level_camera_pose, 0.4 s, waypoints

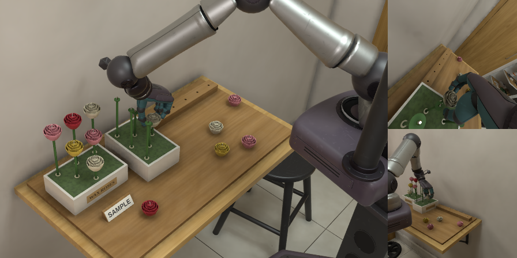R -45 936 1144, 0 100 0, 69 0 73, 44, tips 14 17 124, 24 75 125, 6 76 125, -10 43 56, -22 42 51. Base. Camera 1848, 5 65 76, 100 -7 0
R489734536500600500569500573044t500500500i500500500m500500500r500500500l500500500 B500500500

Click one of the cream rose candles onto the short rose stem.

R489730536500600500569500573045m500501500r500498507l501498504
